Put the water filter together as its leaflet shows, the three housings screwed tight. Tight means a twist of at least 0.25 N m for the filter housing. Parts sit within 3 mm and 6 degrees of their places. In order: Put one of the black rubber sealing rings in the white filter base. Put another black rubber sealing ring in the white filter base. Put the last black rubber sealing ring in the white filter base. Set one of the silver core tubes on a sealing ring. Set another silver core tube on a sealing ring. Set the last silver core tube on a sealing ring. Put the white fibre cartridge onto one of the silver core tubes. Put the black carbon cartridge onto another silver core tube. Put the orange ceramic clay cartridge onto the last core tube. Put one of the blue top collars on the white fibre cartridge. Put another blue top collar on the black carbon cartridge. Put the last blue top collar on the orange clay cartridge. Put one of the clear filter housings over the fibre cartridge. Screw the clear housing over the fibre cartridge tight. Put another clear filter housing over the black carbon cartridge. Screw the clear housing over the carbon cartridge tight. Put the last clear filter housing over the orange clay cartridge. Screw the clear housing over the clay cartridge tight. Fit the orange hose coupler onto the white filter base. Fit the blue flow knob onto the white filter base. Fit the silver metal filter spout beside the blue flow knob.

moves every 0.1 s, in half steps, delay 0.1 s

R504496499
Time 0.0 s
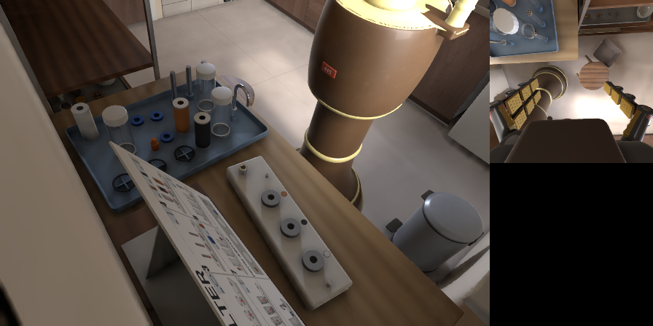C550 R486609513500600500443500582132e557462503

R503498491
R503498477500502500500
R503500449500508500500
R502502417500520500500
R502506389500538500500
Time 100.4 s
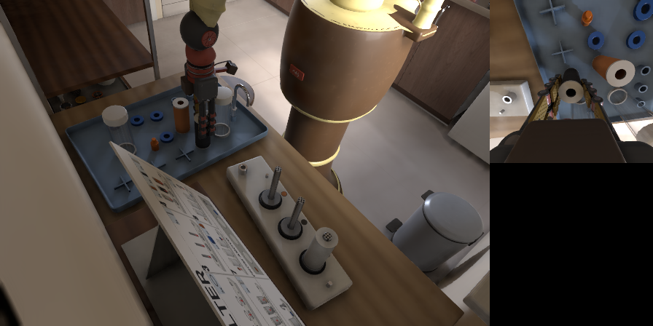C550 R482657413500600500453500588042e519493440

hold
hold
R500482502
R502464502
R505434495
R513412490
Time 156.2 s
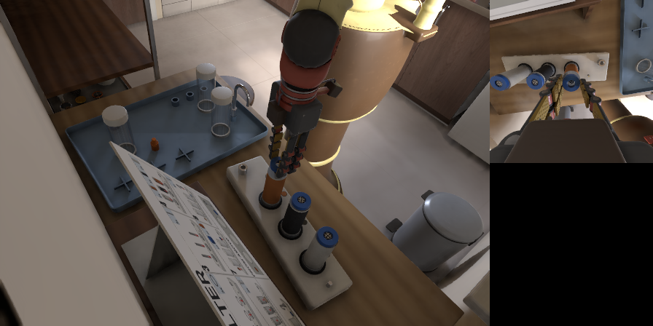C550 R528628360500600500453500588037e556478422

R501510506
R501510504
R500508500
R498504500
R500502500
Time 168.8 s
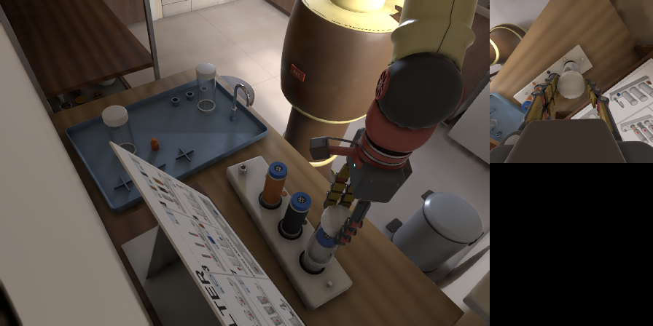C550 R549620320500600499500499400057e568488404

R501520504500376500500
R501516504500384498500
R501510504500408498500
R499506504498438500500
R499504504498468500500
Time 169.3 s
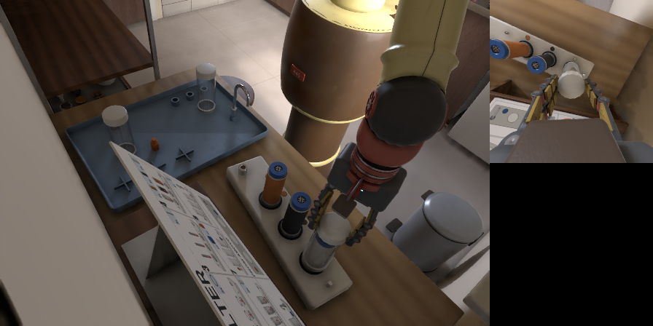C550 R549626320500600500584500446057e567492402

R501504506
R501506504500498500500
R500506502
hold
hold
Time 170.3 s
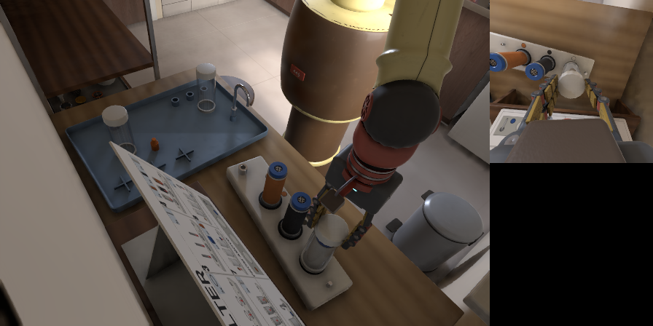C550 R549628320500600499563499422057e567493401

R502504502502614500500
R502504502502614500500
R502504502502614500500
R502504502502614500500
R502504502502614498500
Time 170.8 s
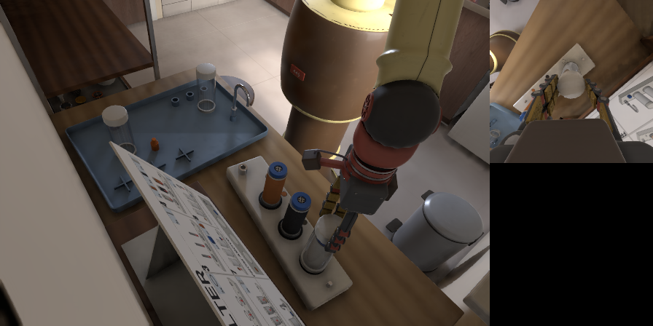C550 R549628320500600499470499405057e567493401

R502504502502614498500
R502504502502614498500
R502504502502612498500
R502504502502612498500
R502504502500614498500
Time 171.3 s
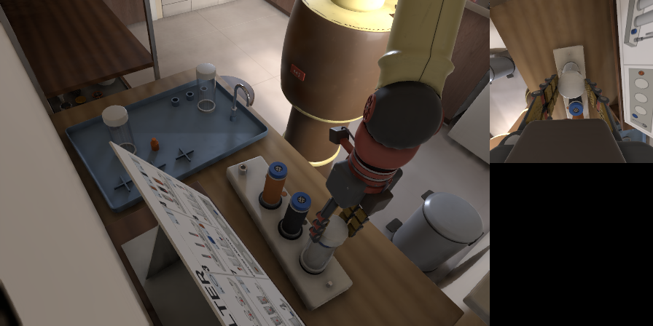C550 R549628320499600499404499472057e567493401

R502504502500614498500
R502504502500614498500
R502504502500614498500
R502504502498614498500
R502504502498614498500
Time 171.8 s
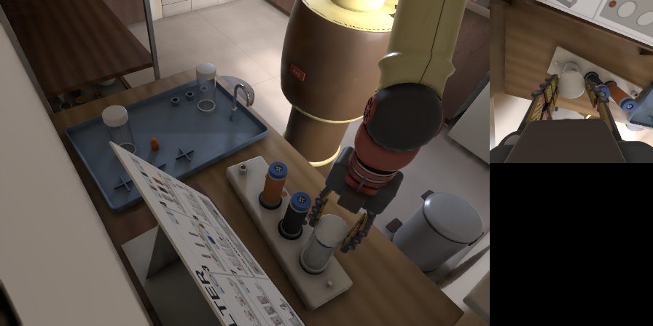C550 R549628320499600500423499564057e567493401

R502504502498612498500
R502504502498612498500
R502504502498614498500
R502504502498614500500
R502504502498614500500
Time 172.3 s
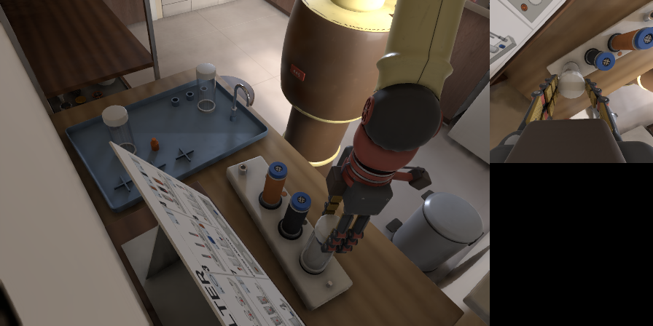C550 R549629320500600500510500599057e567493401

R502504502498614500500
R502504502498614500500
R502504502500614500500
R502504502500614500500
R502504502500606500500
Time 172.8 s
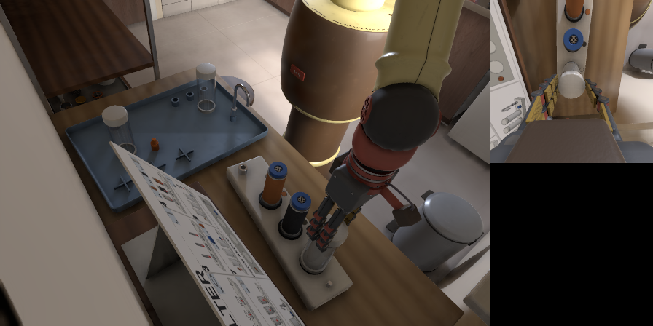C550 R549629320500600500588500547057e567493401

R502504502500570500500
hold
R502504502500506500500
hold
hold
R502506502500500500515
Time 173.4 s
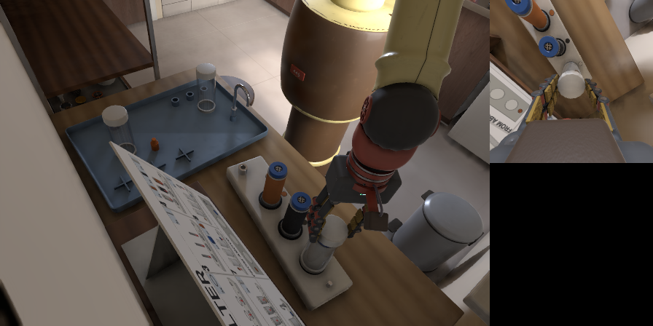C550 R549629320500600500600500498057e567493401

R502506502500500500509
hold
R502504502
hold
hold
hold
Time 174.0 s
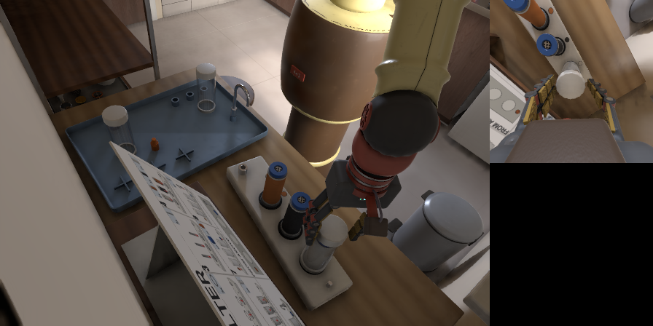C550 R549630319500600500600500499070e567494401

hold
R500494502500478500500
R500492502500436500500
R501490504498402500500
R501492504498390500500
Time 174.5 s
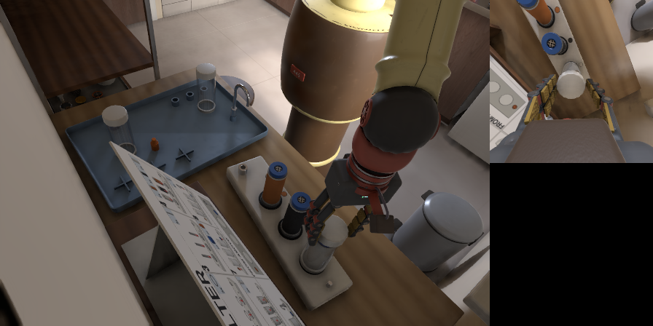C550 R549629320500600500599500517066e567493401

R501494504498388500500
R501494504500388500500
R501496504500388500500
R500496502500388500500
R500496502500390500500
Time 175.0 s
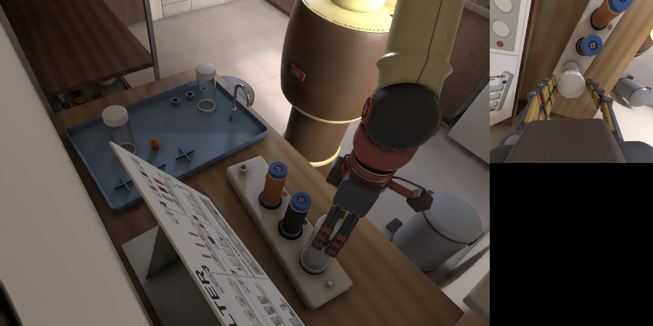C550 R549629320500600500541500591066e567493401

R501496504498390500500
R501496504498388500500
R499496504500388500500
R498494502500388500500
R500496502500390500500
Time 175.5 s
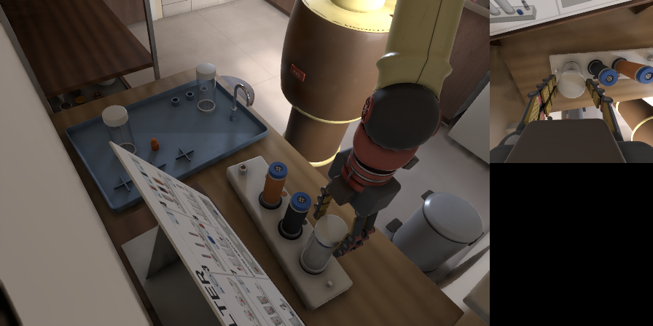C550 R549629320500600500447500585066e567493401

R501498504500390500500
R501496504500388500500
R501496504498388500500
R500496502498390500500
R501496504500390500500
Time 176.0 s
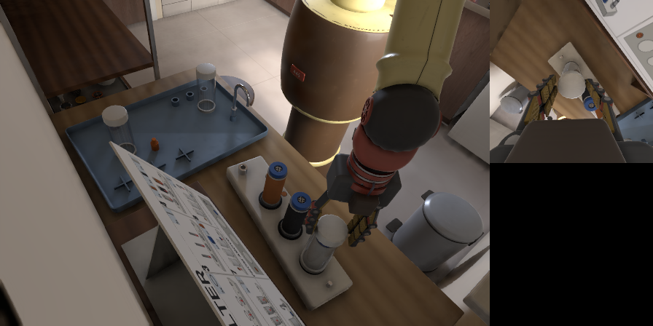C550 R549629320500600500400500503066e567493401

R501496504500388500500
R500496502498388500500
R501496504498388500500
R501494504500390500500
R501496504500390500500
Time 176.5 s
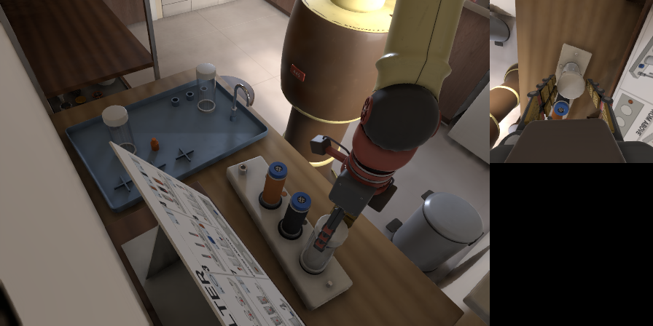C550 R549629320500600500442500419066e567493401

R502496502498388500500
R500496502498388500500
R501496504500388500500
R501496504500390500500
R501496504500390500500
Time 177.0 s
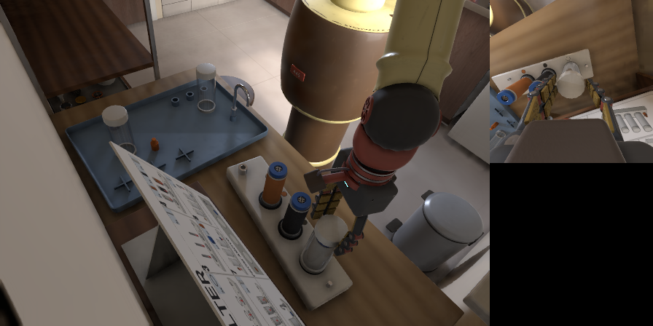C550 R549629320500600500535500406066e567493401

R500496502498388500500
R500496502498412498479
R503496504500454498500
R501496504
hold
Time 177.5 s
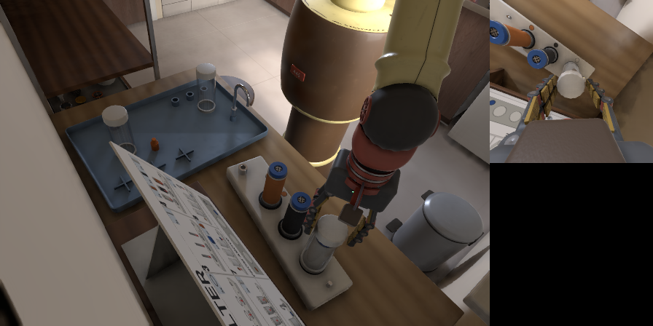C550 R549629320501600500591499459066e567493401

hold
hold
hold
hold
hold
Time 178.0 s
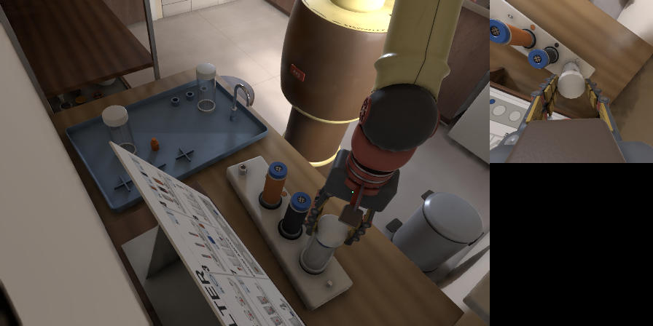C550 R549629320501600500591499459057e567493401

hold
R502496502500544500500
R502496502500586500500
R502496502500610502500
R502496502500612502500
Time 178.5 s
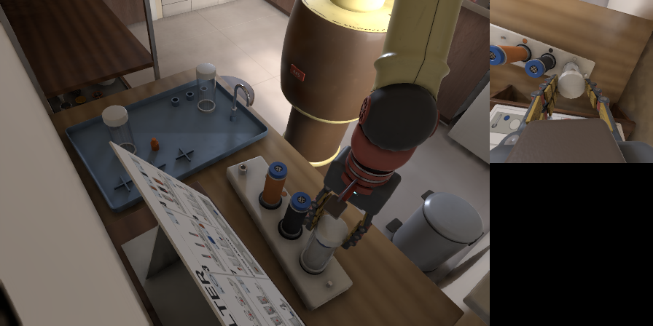C550 R549629320501600500570499429057e567493401

R502496502500614500500
R502496502502614500500
R502496502502612500500
R502496502502612500500
R502496502502612500500
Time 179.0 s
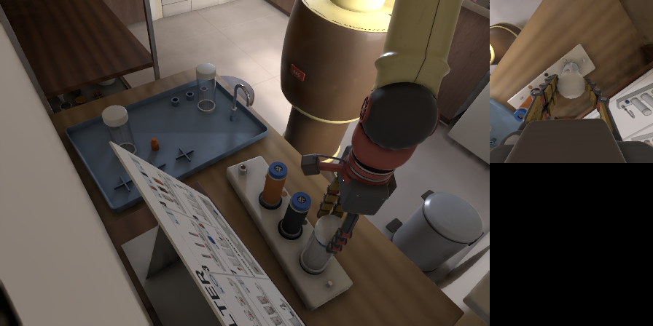C550 R549629320500600499480499402057e567493401

R502496502502614500500
R502496502502614498500
R502496502502614498500
R502496502502612498500
R502496502502612498500
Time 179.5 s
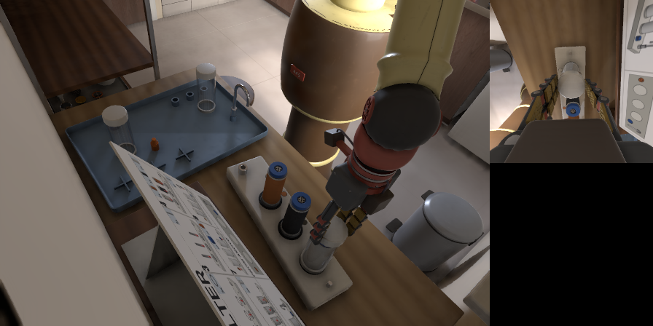C550 R549629320499600499407499463057e567493401

R502496502502614498500
R500496502499614496500
R500496502500612498500
R500496502500612498500
R500496502498612498500
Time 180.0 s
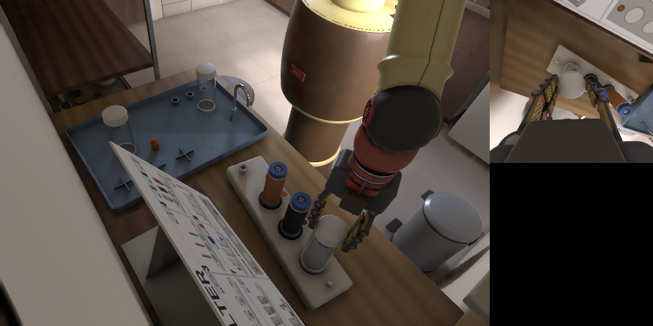C550 R549629320499600500417499556057e567493401

R502496502498612498500
R502496502498612498500
R500496502498612498500
R500496502498612500500
R500496502498612500500
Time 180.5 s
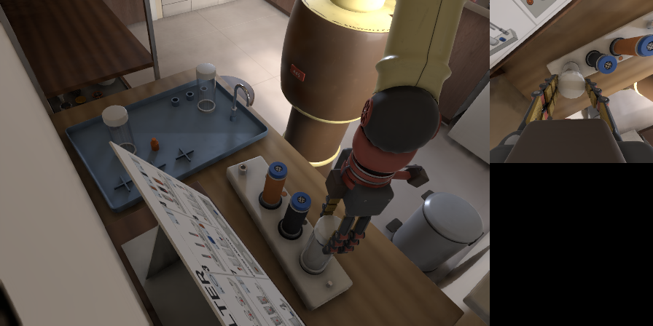C550 R549629320500600500501500600057e567493401

R502496502500612500500
R502496502500612500500
R502496502500610500500
R502496502500610500500
R502496502500612500500
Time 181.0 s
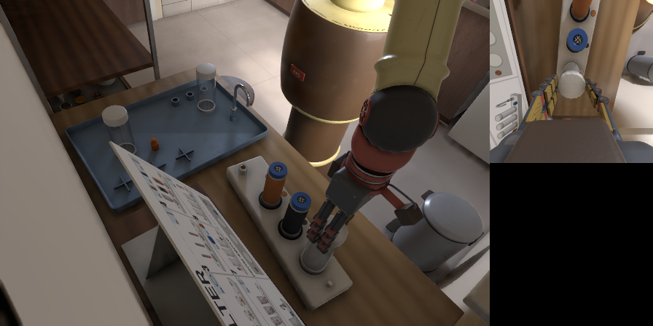C550 R549630320500600500584500555057e567493401

R502496502500604500514
R502496502500568500509
R502496502500528500500
hold
hold
